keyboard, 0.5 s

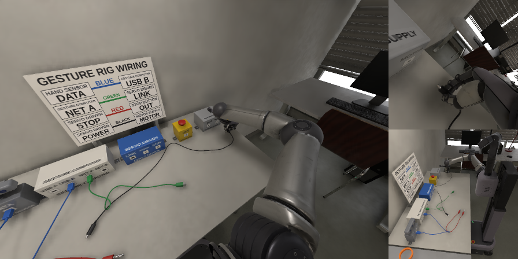R 192 506 530, -2 100 4, 89 0 45, 8, tips 12 25 105, 21 45 106, 7 46 105, -8 36 46. Base. Camera 558, 0 69 72, 100 0 0

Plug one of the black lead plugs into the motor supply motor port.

> a23 f3 w45 i1 x8
